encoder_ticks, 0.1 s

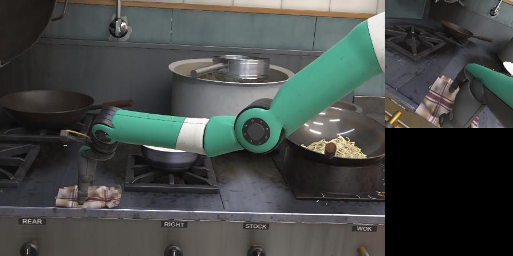R joints -19 39 48 -30 -60 70, 841 190 835, 13 14 -98, 78 -62 2, 39, tips 22 17 153, 22 98 155, 9 54 93. Camera -270 1067 1442, 62 -73 -29, -75 -66 6
1827,2490,2599,1701,1360,2848,39,22,17,153,22,98,155,9,54,93

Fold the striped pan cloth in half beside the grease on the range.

1833,2499,2580,1701,1373,2848,38,22,17,153,22,99,155,8,54,93
